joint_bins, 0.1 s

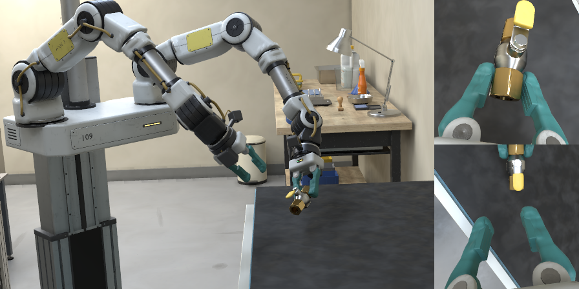R joints -12 52 3 84 -118 -36 21, 568 61 156, 22 63 -75, 78 35 52, 30. L joints 32 66 23 82 -133 -29 -150, 596 201 76, 44 -53 -72, -90 -22 -39, 25. Torso joints 918. Camera 1706 -1007 541, -75 63 -20, 66 75 -6

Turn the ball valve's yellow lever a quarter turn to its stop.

120 133 123 121 128 132 146 107 128 126 128 131 127 129 126 1 128
